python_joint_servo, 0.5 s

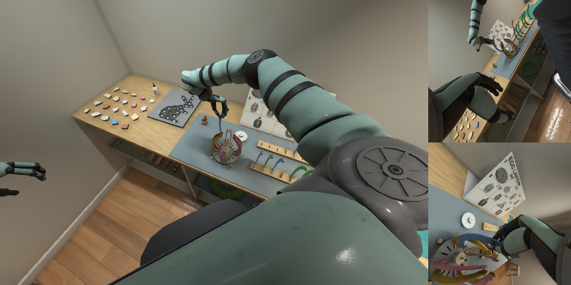R joints 87 32 -109 56 -132 132 -106, 486 -265 232, -43 -1 -90, -6 -100 4, 1, tips 13 33 104, 18 47 105, 3 46 105. L joints 18 86 -15 104 141 -83 -30, 383 365 335, 0 -2 -100, -34 94 -2, 46, tips 12 -10 104, 18 -69 106, 3 -69 106. Torso joints 448. Base. Head -25 55. Camera 59 -30 709, 52 -24 -82, -42 -91 0
right.servo_j([1.520, 0.559, -1.898, 0.978, -2.301, 2.306, -1.855])
right.gripper.move(0.001)
right.move_thumb(0.013, 0.033, 0.104)
right.move_index(0.018, 0.047, 0.105)
right.move_middle(0.003, 0.046, 0.105)
left.servo_j([0.322, 1.493, -0.257, 1.812, 2.462, -1.441, -0.532])
left.gripper.move(0.046)
left.move_thumb(0.012, -0.010, 0.104)
left.move_index(0.018, -0.069, 0.106)
left.move_middle(0.003, -0.069, 0.106)
torso.move(0.448)
base.move(0.000, 0.000, 0.000)
head.move(-0.438, 0.959)

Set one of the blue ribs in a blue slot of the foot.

right.servo_j([1.410, 0.501, -1.873, 0.895, -2.307, 2.210, -1.790])
right.gripper.move(0.000)
right.move_thumb(0.012, 0.036, 0.104)
right.move_index(0.018, 0.045, 0.104)
right.move_middle(0.003, 0.045, 0.105)
left.servo_j([0.321, 1.493, -0.256, 1.812, 2.462, -1.441, -0.533])
left.move_thumb(0.013, -0.010, 0.104)
